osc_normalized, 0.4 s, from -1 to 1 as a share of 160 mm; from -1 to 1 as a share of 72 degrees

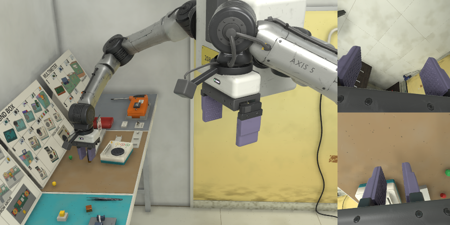R 442 -342 75, -1 0 -100, 73 -68 -1, 28. L 367 441 531, 0 0 -100, 0 -100 0, 94. Base. Camera 737 947 847, -40 -81 -42, -89 46 -2

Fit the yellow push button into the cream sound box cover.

[0.560, 0.110, -0.079, -0.003, -0.001, -0.022, 0.41, 0.000, 0.000, 0.000, 0.000, 0.000, 0.000, -1.00, 0.000, 0.000, 0.000]
